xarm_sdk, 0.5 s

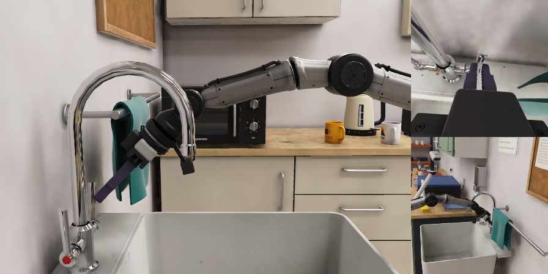R 529 568 422, 47 52 -71, 72 -69 -3, 7. Camera -137 934 656, 71 -68 -17, -69 -72 -1
arm.set_servo_cartesian([528.7, 567.6, 421.7, -178.0, -44.8, 44.9])
arm.set_gripper_position(78)

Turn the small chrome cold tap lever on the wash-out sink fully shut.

arm.set_servo_cartesian([518.9, 554.6, 426.5, -177.9, -46.0, 44.9])
arm.set_gripper_position(89)
